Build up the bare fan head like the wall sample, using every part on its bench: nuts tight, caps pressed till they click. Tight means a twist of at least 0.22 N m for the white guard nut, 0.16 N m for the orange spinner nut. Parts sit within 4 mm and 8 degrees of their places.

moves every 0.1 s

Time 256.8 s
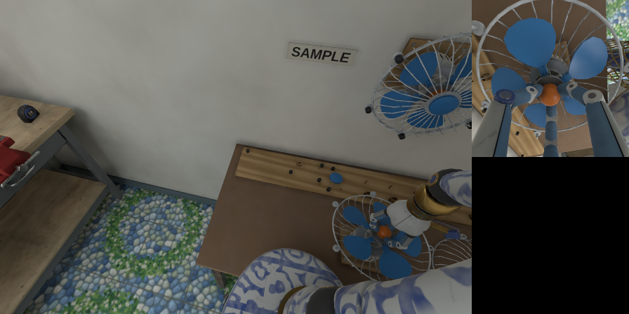C551 R609659308500600498408499460026t500479646i518510646m483512646e576538262

R500498500500555500500t500524487i471484480m528481479
R500498500500556500500t500527485i468482476m531479475
R501498500500556500500t500528483i467481474m532478473
R501498500500556500500
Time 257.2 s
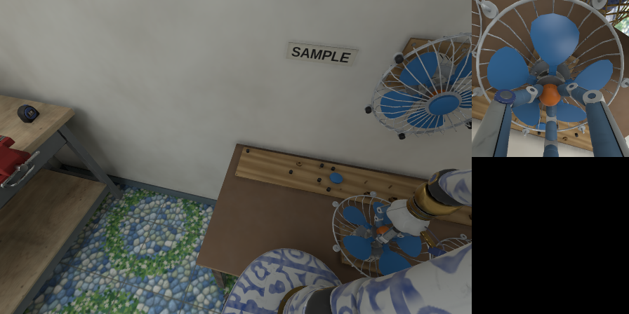C551 R609659309499600499409499541025t500479645i517511645m483512646e573537265

R501498500500555500500
R501498500500556500500
R501498499500556500500
R501498499500556500500t500527485m531476474
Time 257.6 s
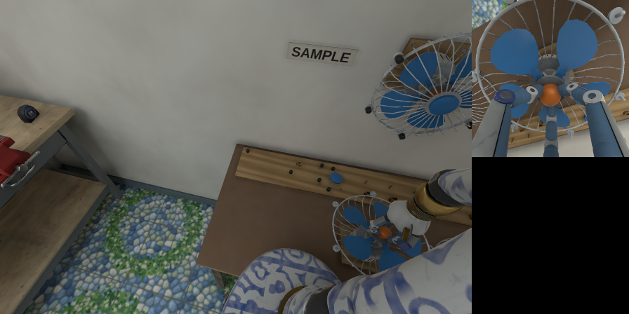C551 R608659309498600500459499591025t500480645i518511645m484512646e571536268

R500498499499556500500
R500498499499556500500
R500497499500556500500
R500497499500556499500
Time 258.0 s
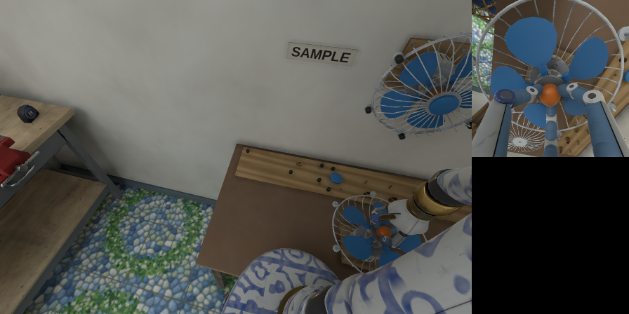C551 R608659310498600501540499592025t500479645i517511645m483512646e568536270

R500498499500556500500
R499497498500556500500
R499497498500556500500
R499497499499556500500
